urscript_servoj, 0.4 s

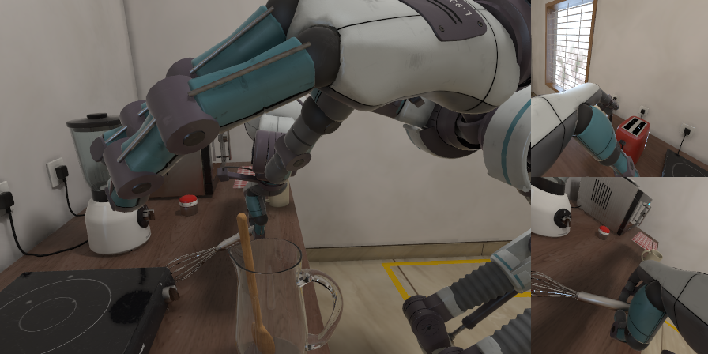R joints 145 9 -111 102 -83 105 -10, 659 53 104, 5 0 -100, 14 -99 1, 7, tips 24 37 133, 27 74 135, 9 56 79. L joints 55 63 29 126 48 -86 76, 655 542 411, 71 -28 -64, -56 -77 -29, 119, tips 21 14 152, 30 -130 154, 6 -130 154. Torso joints 281. Camera 628 753 467, 1 -95 -31, -100 1 -4
servoj([2.5344, 0.1490, -1.9379, 1.7816, -1.4563, 1.8411, -0.1667]) # right
rq_move(239) # right
set_thumb([0.024, 0.037, 0.133]) # right
set_index([0.027, 0.074, 0.135]) # right
set_middle([0.009, 0.056, 0.079]) # right
servoj([0.9569, 1.0956, 0.5027, 2.1954, 0.8373, -1.4959, 1.3240]) # left
rq_move(0) # left
set_thumb([0.021, 0.014, 0.152]) # left
set_index([0.030, -0.130, 0.154]) # left
set_middle([0.006, -0.130, 0.154]) # left
set_torso([0.281])

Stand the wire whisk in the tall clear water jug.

servoj([2.5440, 0.1671, -1.9272, 1.7602, -1.4408, 1.8615, -0.2654]) # right
rq_move(255) # right
set_thumb([0.024, 0.043, 0.131]) # right
set_index([0.027, 0.068, 0.133]) # right
servoj([0.9572, 1.0962, 0.5029, 2.1962, 0.8373, -1.4969, 1.3245]) # left
set_thumb([0.021, 0.013, 0.152]) # left
